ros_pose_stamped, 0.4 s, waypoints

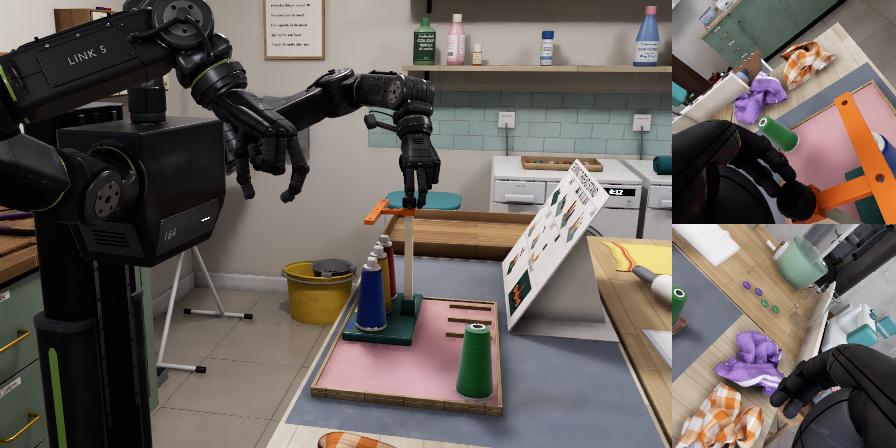R 438 -323 346, 1 -8 -100, 100 9 0, 34, tips 13 16 104, 20 63 106, 5 63 105, -8 34 55, -18 33 50. L 497 142 245, -1 2 -100, -41 91 2, 34, tips 12 -16 104, 19 -64 105, 2 -62 105, -9 -36 50, -19 -35 45. Base. Camera 766 -1007 500, -33 91 -25, 94 34 0
right_pose: {position: {x: 0.4379, y: -0.3228, z: 0.3465}, orientation: {x: 0.674, y: 0.737, z: -0.025, w: 0.029}}
right_gripper: {position: 0.0338}
right_thumb: {thumb_x: 0.0128, thumb_y: 0.0162, thumb_z: 0.1045}
right_index: {index_x: 0.0203, index_y: 0.0626, index_z: 0.1058}
right_middle: {middle_x: 0.0055, middle_y: 0.0627, middle_z: 0.1054}
right_ring: {ring_x: -0.0081, ring_y: 0.0336, ring_z: 0.0554}
right_little: {little_x: -0.0180, little_y: 0.0330, little_z: 0.0497}
left_pose: {position: {x: 0.4968, y: 0.1423, z: 0.2449}, orientation: {x: 0.212, y: -0.977, z: -0.012, w: 0.001}}
left_gripper: {position: 0.0341}
left_thumb: {thumb_x: 0.0119, thumb_y: -0.0163, thumb_z: 0.1039}
left_index: {index_x: 0.0193, index_y: -0.0637, index_z: 0.1051}
left_middle: {middle_x: 0.0017, middle_y: -0.0624, middle_z: 0.1047}
left_ring: {ring_x: -0.0088, ring_y: -0.0357, ring_z: 0.0501}
left_little: {little_x: -0.0186, little_y: -0.0348, little_z: 0.0452}
base: {forward: 0.0000, left: 0.0000, turn_left: 0.000}

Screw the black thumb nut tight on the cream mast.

right_pose: {position: {x: 0.4380, y: -0.3231, z: 0.3464}, orientation: {x: 0.675, y: 0.737, z: -0.024, w: 0.028}}
right_thumb: {thumb_x: 0.0126, thumb_y: 0.0159, thumb_z: 0.1043}
right_index: {index_x: 0.0196, index_y: 0.0622, index_z: 0.1051}
right_middle: {middle_x: 0.0056, middle_y: 0.0631, middle_z: 0.1054}
right_ring: {ring_x: -0.0081, ring_y: 0.0338, ring_z: 0.0552}
right_little: {little_x: -0.0179, little_y: 0.0330, little_z: 0.0497}
left_pose: {position: {x: 0.4961, y: 0.1408, z: 0.2458}, orientation: {x: 0.658, y: -0.753, z: -0.004, w: 0.002}}
left_gripper: {position: 0.0363}
left_thumb: {thumb_x: 0.0120, thumb_y: -0.0152, thumb_z: 0.1047}
left_index: {index_x: 0.0203, index_y: -0.0640, index_z: 0.1051}
left_middle: {middle_x: 0.0047, middle_y: -0.0634, middle_z: 0.1047}
left_ring: {ring_x: -0.0086, ring_y: -0.0336, ring_z: 0.0554}
left_little: {little_x: -0.0176, little_y: -0.0331, little_z: 0.0490}
